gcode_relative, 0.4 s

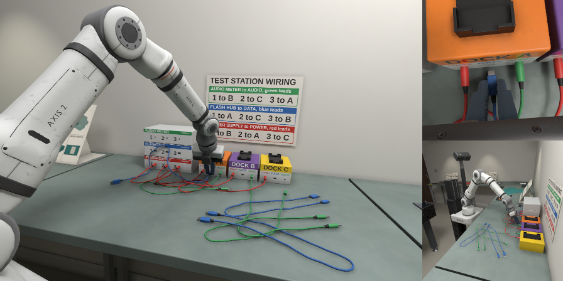R 710 -94 35, 44 9 -89, 18 -98 -1, 11. Base. Camera -42 -416 324, 90 39 -20, 40 -92 4

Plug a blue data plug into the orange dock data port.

G91 G1 X8.0 Y0.4 Z-0.5 A0.0 B0.0 C0.0 S0.0
